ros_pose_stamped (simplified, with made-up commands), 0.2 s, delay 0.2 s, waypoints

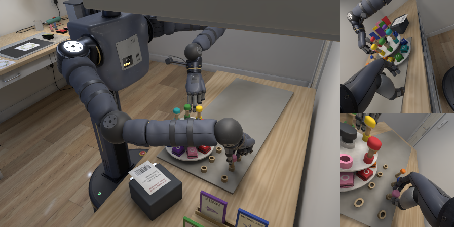R 637 -112 866, 0 4 -100, 0 100 4, 18, tips 15 29 125, 24 62 126, 6 63 125, -10 40 65, -21 39 59. L 372 65 875, 0 0 -100, -58 81 0, 41, tips 16 -19 124, 23 -74 125, 6 -75 125, -10 -41 66, -22 -38 59. Base. Camera 838 -717 1479, -49 66 -58, 82 57 -4
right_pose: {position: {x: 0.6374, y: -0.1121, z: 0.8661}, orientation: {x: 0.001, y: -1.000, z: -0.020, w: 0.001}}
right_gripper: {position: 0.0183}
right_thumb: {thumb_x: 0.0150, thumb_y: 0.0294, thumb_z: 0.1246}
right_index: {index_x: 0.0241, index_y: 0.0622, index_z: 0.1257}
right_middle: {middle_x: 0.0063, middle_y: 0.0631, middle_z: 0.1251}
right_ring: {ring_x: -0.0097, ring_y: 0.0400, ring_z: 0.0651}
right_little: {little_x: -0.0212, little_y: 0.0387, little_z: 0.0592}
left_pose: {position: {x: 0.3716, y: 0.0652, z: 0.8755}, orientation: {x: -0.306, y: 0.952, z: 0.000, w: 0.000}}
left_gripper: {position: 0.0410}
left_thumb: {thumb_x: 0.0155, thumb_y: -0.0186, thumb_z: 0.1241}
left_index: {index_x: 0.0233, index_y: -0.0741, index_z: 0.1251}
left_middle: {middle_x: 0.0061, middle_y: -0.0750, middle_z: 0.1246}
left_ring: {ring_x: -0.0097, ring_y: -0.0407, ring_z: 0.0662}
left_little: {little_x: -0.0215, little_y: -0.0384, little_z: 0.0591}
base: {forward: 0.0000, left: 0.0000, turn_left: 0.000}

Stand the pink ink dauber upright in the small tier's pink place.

right_pose: {position: {x: 0.6374, y: -0.1121, z: 0.8681}, orientation: {x: 0.001, y: -1.000, z: -0.020, w: 0.001}}
right_gripper: {position: 0.0033}
right_thumb: {thumb_x: 0.0166, thumb_y: 0.0476, thumb_z: 0.1194}
right_index: {index_x: 0.0221, index_y: 0.0532, index_z: 0.1237}
right_middle: {middle_x: 0.0058, middle_y: 0.0562, middle_z: 0.1221}
right_ring: {ring_x: -0.0097, ring_y: 0.0400, ring_z: 0.0606}
right_little: {little_x: -0.0198, little_y: 0.0387, little_z: 0.0551}
left_pose: {position: {x: 0.3719, y: 0.0658, z: 0.8753}, orientation: {x: -0.299, y: 0.954, z: -0.002, w: 0.000}}
left_gripper: {position: 0.0408}
left_thumb: {thumb_x: 0.0154, thumb_y: -0.0187, thumb_z: 0.1241}
left_index: {index_x: 0.0243, index_y: -0.0739, index_z: 0.1251}
left_ring: {ring_x: -0.0097, ring_y: -0.0407, ring_z: 0.0658}
left_little: {little_x: -0.0214, little_y: -0.0384, little_z: 0.0592}
